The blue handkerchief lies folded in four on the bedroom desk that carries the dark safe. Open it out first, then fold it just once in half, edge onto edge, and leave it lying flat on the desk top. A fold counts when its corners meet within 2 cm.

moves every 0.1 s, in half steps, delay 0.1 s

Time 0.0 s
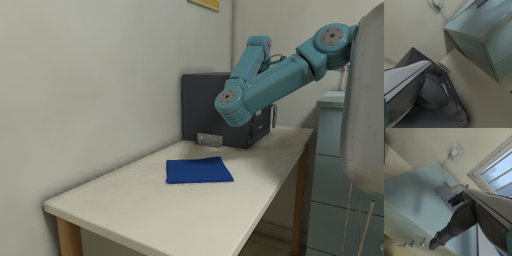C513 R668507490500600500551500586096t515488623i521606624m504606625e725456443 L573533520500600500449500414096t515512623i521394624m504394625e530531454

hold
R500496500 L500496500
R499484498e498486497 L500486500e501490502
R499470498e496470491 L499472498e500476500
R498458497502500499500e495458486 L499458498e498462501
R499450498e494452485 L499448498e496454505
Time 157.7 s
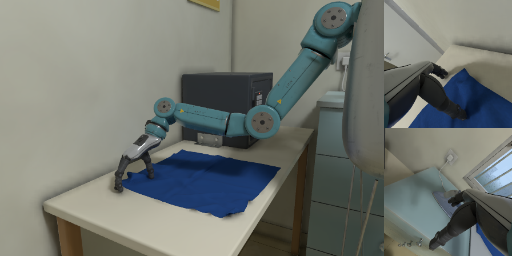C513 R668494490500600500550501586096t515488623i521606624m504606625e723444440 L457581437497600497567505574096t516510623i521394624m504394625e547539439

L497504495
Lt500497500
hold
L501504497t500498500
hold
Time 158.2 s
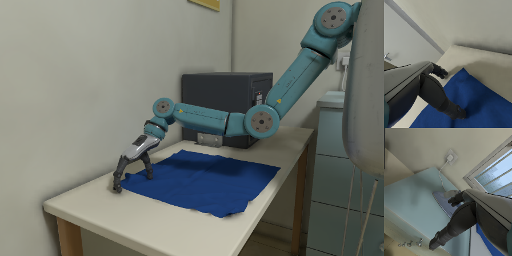C513 R668494490500600500550501586096t515488623i521606624m504606625e723444440 L457581436497600497567505574096t516508623i521394624m504394625e547539439

hold
hold
hold
hold
hold
hold
Lt499498500
hold
hold
hold
L500504500
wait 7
Lt500499500
hold
hold
Lt501499501
hold
hold
hold
hold
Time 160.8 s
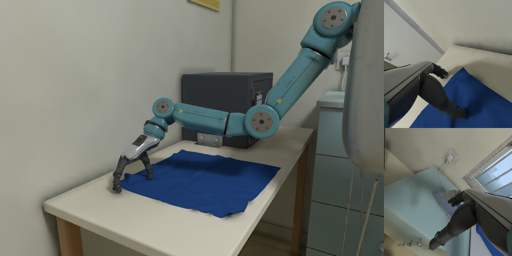C513 R668494490500600500550501586096t515488623i521606624m504606625e723444440 L456581436496600497567505574096t516509623i521394624m504394625e547539438

Lt501499500
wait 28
L503476501
L507452500500502500500
L510442493500508500500t500502500
L513448484501516497500t499504500
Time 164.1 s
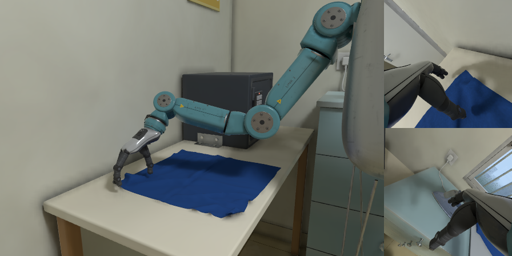C513 R668494490500600499550501586096t515488623i521606624m504606625e723444440 L457575436496600497568505573096t516508623i521394624m504394625e547539438

L516456474503526493500
L519462468503534491500
L521464464503536491500
L521462464503538491500
L520464465505538489500
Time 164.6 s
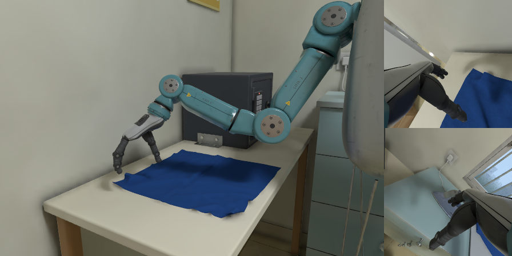C513 R668494490500600499551501586096t515488623i521606624m504606625e723444440 L462564429502600499585499553096t515512623i521394624m504394625e550540429

L520464465505536489500
L522466465505536489500
L522466465503538491500
L524466464503538491500
L525466466504536492500
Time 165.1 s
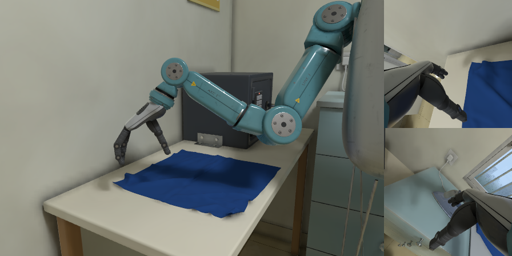C513 R668494490500600499550501586096t515488623i521606624m504606625e723444440 L468555420510599500597490521096t515512623i521394624m504394625e551538416

L526468468503536491500
L525470469499538491500
L526470468497538492500
L527472469497536492500
L530472470497536492500
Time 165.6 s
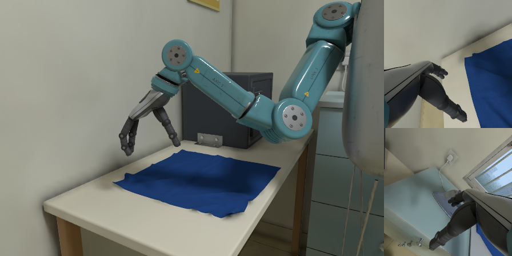C513 R668494490500600499550501586096t515488623i521606624m504606625e723444440 L475547411517598495598483488096t515512623i521394624m504394625e551533405

L529472471498538494500e506472455
L530474470497538492500e512464446
L529474468499538491500e512458443
L531474467499536491500e513456445
L532474469497536492500e514456449
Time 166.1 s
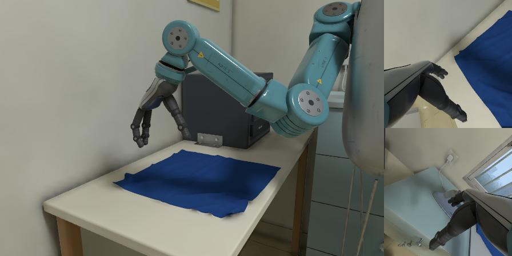C513 R668494490500600500551501586096t515488623i521606624m504606625e723444440 L483540403520597487587476456096t515512623i521394624m504394625e554525393

L531472471497538492500
L530474470498538494500e503476479
L530474470500536493500e496488493
L530476473497534492500e497486492
L518484483498522494500
